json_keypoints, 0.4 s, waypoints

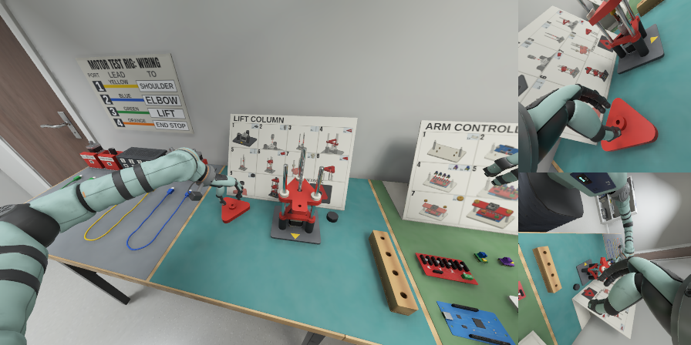R 469 -297 292, 41 12 -91, -28 96 0, 36, tips 13 15 104, 20 63 105, 5 63 105. L 560 219 54, 2 -2 -100, -68 74 -3, 37, tips 13 -15 105, 20 -64 106, 5 -64 106. Base. Camera 190 20 465, 77 20 -60, 22 -97 -5
{"right": {"points": [419.9, -311.0, 400.7, 476.5, -323.9, 292.0, 461.1, -270.3, 291.9], "thumb": [12.7, 14.9, 104.3], "index": [19.7, 63.3, 104.8], "middle": [5.0, 63.3, 105.2]}, "left": {"points": [557.7, 222.0, 173.7, 541.3, 239.9, 52.8, 579.6, 198.1, 54.7], "thumb": [12.7, -15.1, 104.8], "index": [19.8, -64.4, 105.6], "middle": [5.5, -64.4, 105.6]}, "base": [0.0, 0.0, 0.000]}

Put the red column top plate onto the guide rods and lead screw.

{"right": {"points": [419.9, -311.3, 400.3, 476.9, -324.1, 291.9, 461.4, -270.5, 291.7], "thumb": [12.4, 14.4, 104.3]}, "left": {"points": [558.8, 222.9, 149.7, 541.3, 239.9, 28.8, 579.5, 198.0, 30.7], "thumb": [12.8, -14.8, 104.8], "index": [19.8, -64.5, 105.6]}, "base": [0.5, 0.2, 0.001]}
